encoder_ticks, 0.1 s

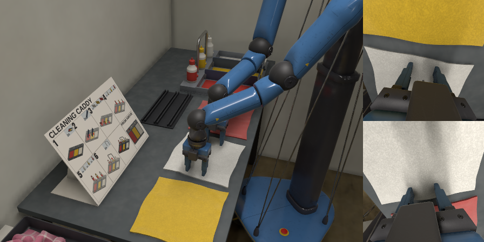R joints -31 11 70 0 -80 -17, 435 -3 836, 0 1 -100, 73 -68 0, 54. L joints -9 30 41 0 -70 56, 574 142 836, 1 0 -100, 74 -68 0, 54. Torso joints 831. Base. Camera 942 1039 1708, -27 -78 -56, -95 33 0
1699,2174,2839,2050,1134,1859,54,1950,2387,2512,2045,1249,2687,54,831,0,0,2048

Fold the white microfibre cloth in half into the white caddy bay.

1700,2175,2833,2050,1140,1858,51,1950,2399,2484,2044,1259,2688,51,831,0,0,2048
